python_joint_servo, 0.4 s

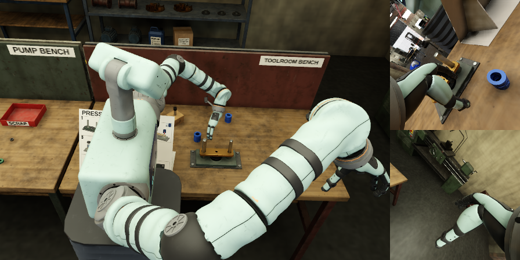R joints 136 70 -99 81 -103 96 -172, 507 -240 616, 0 0 -100, 100 0 0, 81, tips 13 -10 103, 18 89 104, 3 90 105. L joints 33 88 -69 79 -68 85 27, 298 485 87, 0 -1 -100, 29 96 -1, 56, tips 13 -5 104, 18 -73 105, 4 -74 106. Torso joints 350. Base. Camera 176 -603 1083, 3 74 -67, 100 0 4
right.servo_j([2.367, 1.225, -1.729, 1.406, -1.795, 1.668, -3.004])
right.gripper.move(0.081)
right.move_thumb(0.013, -0.010, 0.103)
right.move_index(0.018, 0.089, 0.104)
right.move_middle(0.003, 0.090, 0.105)
left.servo_j([0.583, 1.528, -1.196, 1.376, -1.195, 1.475, 0.466])
left.gripper.move(0.056)
left.move_thumb(0.013, -0.005, 0.104)
left.move_index(0.018, -0.073, 0.105)
left.move_middle(0.004, -0.074, 0.106)
torso.move(0.350)
base.move(0.000, 0.000, 0.000)

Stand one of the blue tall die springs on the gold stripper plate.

left.servo_j([0.609, 1.529, -1.254, 1.356, -1.337, 1.603, 0.207])
left.gripper.move(0.057)
left.move_thumb(0.013, -0.005, 0.105)
left.move_index(0.018, -0.074, 0.105)
left.move_middle(0.004, -0.075, 0.106)
